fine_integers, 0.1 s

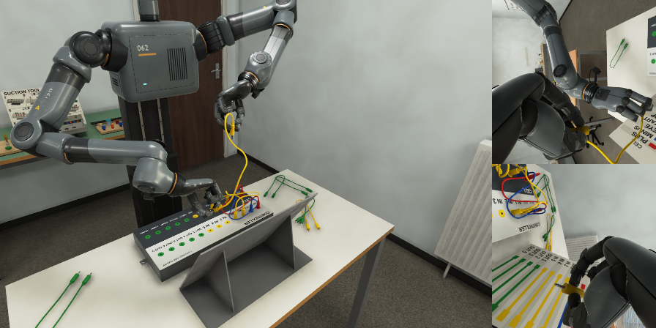R 520 -67 242, 57 30 -76, -30 94 15, 1, tips 17 33 107, 25 56 109, 6 45 65, -13 42 57. L 470 26 467, 64 -37 -67, 50 87 1, 5, tips 17 -34 124, 24 -55 125, 6 -56 125, -13 -41 59. Base. Camera 1104 -448 763, -68 57 -46, 63 77 2
52030,-6654,24231,-3077,24483,3217,79,1709,3308,10729,2473,5571,10871,560,4503,6491,-1347,4216,5745,47033,2631,46738,6053,22407,-2598,538,1729,-3366,12363,2421,-5512,12453,560,-5596,12495,-1339,-4149,5873,0,0,0

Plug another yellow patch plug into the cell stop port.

51825,-4427,22815,-4088,23515,2678,0,1780,3635,10620,2473,5260,10729,560,4505,6482,-1335,4220,5737,46790,2362,48225,6062,22406,-2594,0,1742,-4080,12169,2421,-5323,12403,560,-5240,12348,-1328,-4157,5872,-2,0,0
